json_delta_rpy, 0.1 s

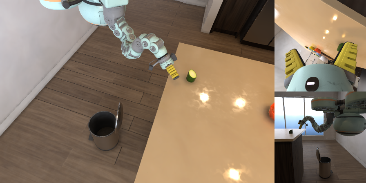R 759 135 1017, 67 31 -67, -74 38 -56, 87. Camera 1218 -337 1677, -53 29 -79, 43 90 4

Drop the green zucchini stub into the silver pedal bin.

{"arm": {"position": {"x": 1.5, "y": 11.7, "z": 1.6}, "rotation": {"roll": 2.1, "pitch": 1.5, "yaw": -3.2}}}
